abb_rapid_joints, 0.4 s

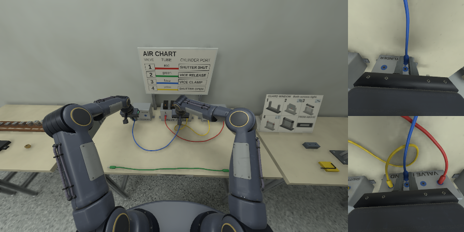R joints -4 62 35 65 -66 62 50, 653 -24 68, 35 0 -94, 0 100 0, 13. L joints 11 44 5 70 -27 46 4, 653 307 68, 34 0 -94, 0 100 0, 13. Torso joints 505. Base. Camera 56 3 665, 73 2 -68, 3 -100 0
T_ROB_R: MoveAbsJ [-3.7,61.9,34.8,64.8,-66.2,62.5,50.1], vmax, fine, tool0;
T_ROB_R: g_MoveTo 12.8;
T_ROB_L: MoveAbsJ [10.7,44.2,5.1,70.3,-27.4,45.5,4.5], vmax, fine, tool0;
T_ROB_L: g_MoveTo 12.8;
Set_torso [505.4];
Set_base [0.0,0.0,0.0];

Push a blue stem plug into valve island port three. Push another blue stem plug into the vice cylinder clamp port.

T_ROB_R: MoveAbsJ [-4.7,65.3,34.6,57.0,-65.3,64.0,45.4], vmax, fine, tool0;
T_ROB_R: g_MoveTo 0.0;
T_ROB_L: MoveAbsJ [10.1,48.2,5.1,63.1,-27.2,48.3,3.4], vmax, fine, tool0;
T_ROB_L: g_MoveTo 0.0;
Set_base [-0.1,0.0,0.0];
